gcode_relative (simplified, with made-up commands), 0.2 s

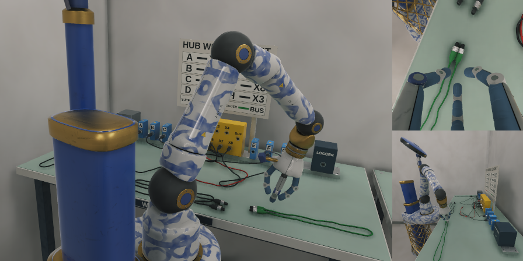R 406 -134 64, -5 25 -97, 98 19 0, 29, tips 0 -22 146, 19 11 147, -19 11 146. Base. Camera -491 -396 545, 81 50 -31, 54 -84 6

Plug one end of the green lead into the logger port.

G91 G1 X-0.5 Y1.0 Z-0.5 A0.1 B0.0 C0.5 S28.9
